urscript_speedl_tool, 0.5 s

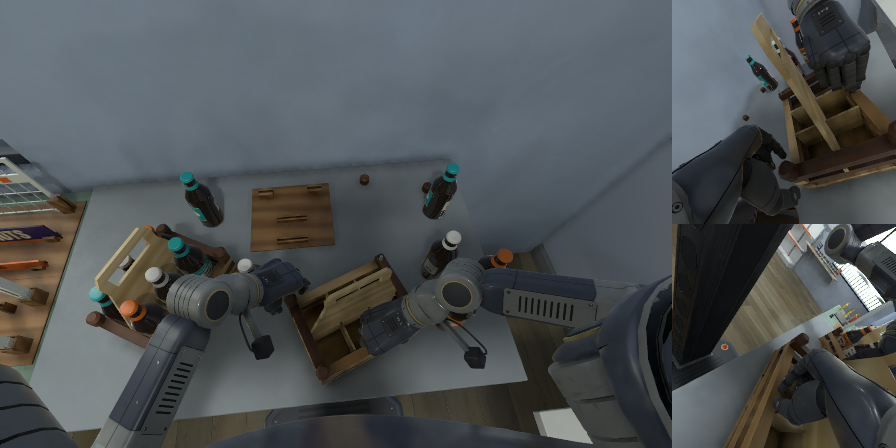R 86 687 123, -6 99 9, -89 -1 -45, 0, tips 15 36 124, 16 57 126, 6 44 74, -9 40 67, -21 39 59. L -94 662 202, 1 100 1, -76 1 -65, 27, tips 15 -17 124, 15 -76 125, 6 -43 74, -10 -40 66, -21 -39 59. Base. Head -6 60. Camera 774, 0 87 50, 100 0 0

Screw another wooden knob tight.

speedl(in_tool([0.000, 0.000, 0.000, 0.00, 0.00, 0.00]), a=5) # right
rq_move(245) # right
set_thumb([0.000, 0.000, 0.000]) # right
set_index([0.000, 0.000, 0.000]) # right
set_middle([0.000, 0.000, 0.000]) # right
set_ring([0.000, 0.000, 0.000]) # right
set_little([0.000, 0.000, 0.000]) # right
speedl(in_tool([0.000, 0.000, 0.000, 0.00, 0.00, 0.00]), a=5) # left
rq_move(214) # left
set_thumb([0.000, -0.017, 0.000]) # left
set_index([0.000, 0.018, 0.000]) # left
set_middle([0.000, 0.000, 0.000]) # left
set_ring([0.000, 0.000, 0.000]) # left
set_little([0.000, 0.000, 0.000]) # left
set_base([0.000, 0.000, 0.000])
set_head([0.00, 0.00])
